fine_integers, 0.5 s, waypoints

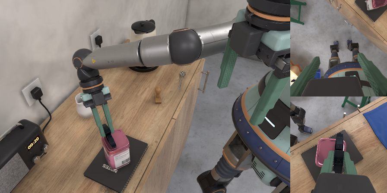R 543 -208 173, -7 49 -87, 99 14 0, 18. L 346 54 492, 0 0 -100, 0 -100 0, 80. Camera 591 263 764, -25 -68 -69, -94 35 0
54256,-20814,17315,-17742,-20469,-4699,1836,34627,5393,49195,-31415,-2,-11,8000

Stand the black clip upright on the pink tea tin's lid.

54288,-20779,15973,-17759,-20474,-4721,1068,34633,5390,49196,-31415,-2,-7,8000
